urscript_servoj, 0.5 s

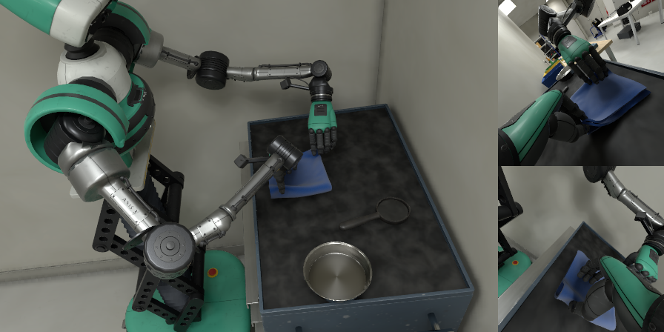R joints 45 45 -56 102 87 -69 -48, 410 -86 48, 0 0 -100, -1 100 0, 48, tips 15 15 124, 21 78 126, 4 78 125, -13 79 123, -29 79 110. L joints 50 10 -33 54 79 -86 -79, 523 20 45, -4 -21 -98, 16 96 -22, 0, tips 15 -35 125, 20 -52 126, 4 -48 126, -12 -47 122, -27 -49 109. Torso joints 413. Camera 398 -898 889, -6 72 -69, 99 -4 -13
servoj([0.7817, 0.7859, -0.9708, 1.7869, 1.5129, -1.1996, -0.8450]) # right
rq_move(127) # right
set_thumb([0.015, 0.015, 0.124]) # right
set_index([0.021, 0.078, 0.126]) # right
set_middle([0.004, 0.078, 0.125]) # right
set_ring([-0.013, 0.079, 0.123]) # right
set_little([-0.029, 0.079, 0.110]) # right
servoj([0.8666, 0.1722, -0.5711, 0.9500, 1.3799, -1.5078, -1.3799]) # left
rq_move(255) # left
set_thumb([0.015, -0.035, 0.125]) # left
set_index([0.020, -0.052, 0.126]) # left
set_middle([0.004, -0.048, 0.126]) # left
set_ring([-0.012, -0.047, 0.122]) # left
set_little([-0.027, -0.049, 0.109]) # left
set_torso([0.413])

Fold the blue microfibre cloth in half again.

servoj([0.7163, 0.8640, -0.9296, 1.9813, 1.3169, -1.0196, -0.4273]) # right
rq_move(103) # right
set_thumb([0.015, 0.010, 0.124]) # right
set_index([0.021, 0.083, 0.125]) # right
set_middle([0.004, 0.083, 0.125]) # right
set_ring([-0.013, 0.083, 0.122]) # right
set_little([-0.027, 0.085, 0.109]) # right
servoj([0.8671, 0.1720, -0.5711, 0.9486, 1.3798, -1.5077, -1.3805]) # left
set_thumb([0.016, -0.054, 0.119]) # left
set_index([0.020, -0.041, 0.122]) # left
set_middle([0.005, -0.044, 0.124]) # left
